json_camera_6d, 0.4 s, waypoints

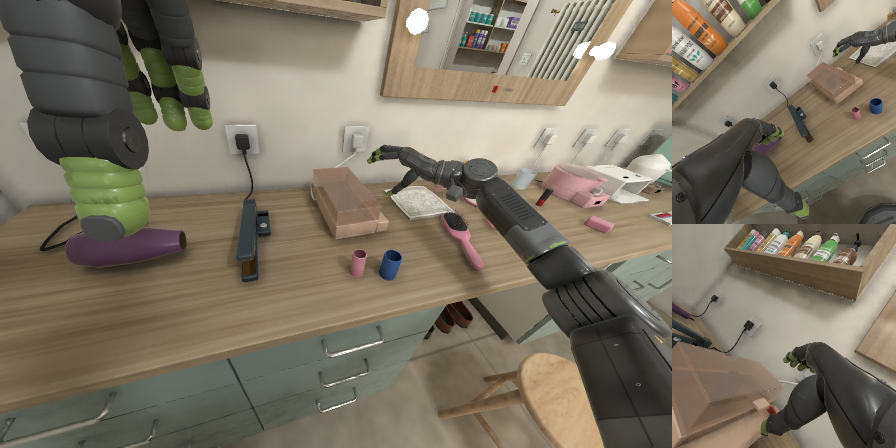R 126 -131 616, -68 26 68, -52 -83 -20, 91, tips 15 -6 124, 21 100 126, 4 101 125, -12 101 122, -28 101 104. L -85 -43 113, -8 79 61, 28 61 -74, 96, tips 15 12 123, 21 -106 124, 4 -106 125, -13 -107 122, -28 -104 102. Camera 1181, 8 -79 -61
{"right": {"position": [0.126, -0.131, 0.616], "rotation": [-0.513, 0.494, -0.702, -0.522, -0.829, -0.201], "gripper": 0.091, "thumb": [0.015, -0.006, 0.124], "index": [0.021, 0.100, 0.126], "middle": [0.004, 0.101, 0.125], "ring": [-0.012, 0.101, 0.122], "little": [-0.028, 0.101, 0.104]}, "left": {"position": [-0.085, -0.043, 0.113], "rotation": [0.957, -0.107, 0.269, 0.277, 0.608, -0.744], "gripper": 0.096, "thumb": [0.015, 0.012, 0.123], "index": [0.021, -0.106, 0.124], "middle": [0.004, -0.106, 0.125], "ring": [-0.013, -0.107, 0.122], "little": [-0.028, -0.104, 0.102]}}

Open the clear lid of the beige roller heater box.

{"right": {"position": [0.098, -0.110, 0.651], "rotation": [-0.508, 0.485, -0.711, -0.517, -0.833, -0.198], "gripper": 0.072, "thumb": [0.015, 0.004, 0.125], "index": [0.021, 0.090, 0.125], "middle": [0.004, 0.088, 0.125], "ring": [-0.012, 0.090, 0.122], "little": [-0.028, 0.089, 0.109]}, "left": {"position": [-0.085, -0.043, 0.113], "rotation": [0.957, -0.107, 0.269, 0.277, 0.609, -0.744], "gripper": 0.096, "thumb": [0.015, 0.012, 0.123], "index": [0.021, -0.106, 0.124], "middle": [0.004, -0.106, 0.125], "ring": [-0.013, -0.107, 0.122], "little": [-0.028, -0.104, 0.102]}}
